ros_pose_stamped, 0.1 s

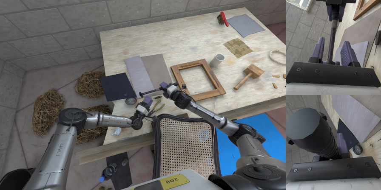R 501 -227 188, 87 34 -36, -31 -20 -93, 21. L 433 -112 174, 70 -71 8, -10 -21 -97, 40. Base. Camera 215 -13 816, 37 -9 -92, -25 -97 0
right_pose: {position: {x: 0.5010, y: -0.2270, z: 0.1878}, orientation: {x: -0.697, y: 0.442, z: -0.336, w: 0.453}}
right_gripper: {position: 0.0210}
left_pose: {position: {x: 0.4333, y: -0.1116, z: 0.1736}, orientation: {x: -0.327, y: 0.595, z: -0.706, w: 0.202}}
left_gripper: {position: 0.0405}
base: {forward: 0.0000, left: 0.0000, turn_left: 0.000}

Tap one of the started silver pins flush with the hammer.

right_pose: {position: {x: 0.5020, y: -0.2284, z: 0.1889}, orientation: {x: -0.696, y: 0.443, z: -0.335, w: 0.456}}
right_gripper: {position: 0.0002}
left_pose: {position: {x: 0.4574, y: -0.1356, z: 0.1774}, orientation: {x: -0.324, y: 0.596, z: -0.707, w: 0.198}}
